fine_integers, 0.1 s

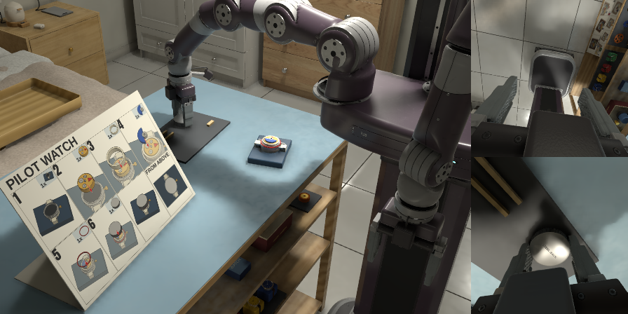R -16 -725 26, 0 0 -100, -39 -92 0, 57. L 342 69 140, 0 0 -100, 0 -100 0, 94. Base. Camera 1075 197 827, -69 -46 -56, -55 83 0
-1582,-72456,2642,-30769,6325,23,5673,34201,6921,14049,-31398,1,20,9400,0,0,0

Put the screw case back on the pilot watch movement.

-1600,-71691,5666,-30884,5789,26,4672,34199,6922,14053,-31408,8,24,9400,0,-5,0
